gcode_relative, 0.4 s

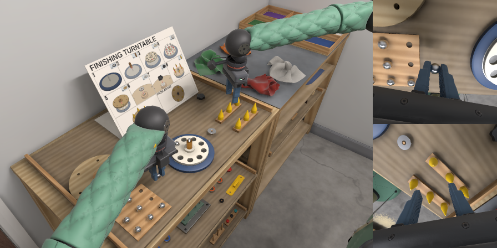R 740 -90 134, 0 0 -100, 93 -36 0, 48. L 644 305 70, -1 0 -100, 5 -100 0, 17. Camera 162 564 761, 59 -45 -67, -61 -80 0

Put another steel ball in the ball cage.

T1 G91 G1 X0.2 Y0.8 Z-0.1
T2 G91 G1 X44.8 Y-72.3 Z13.0 A0.0 B0.0 C0.0 S0.0
